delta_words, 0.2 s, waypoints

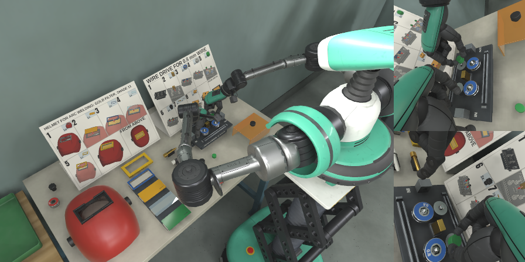R 68 916 956, 1 100 -1, -100 1 9, 7, tips 15 31 124, 16 60 125, 6 45 63, -10 42 56, -22 41 51. L 13 876 825, -1 100 0, -28 0 -96, 36, tips 15 -12 124, 15 -81 126, 6 -44 74, -10 -40 66, -21 -39 59. Base. Camera 1032, 0 73 68, 100 0 0

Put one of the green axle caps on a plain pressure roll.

R left 10 down 11 away 11 cw 1 close 7t501512497i502488497m500500500r499501500l501499500 L right 0 tipaway 0 close 1t500499500i500500500m500500500r500500500l500500500 B500500500
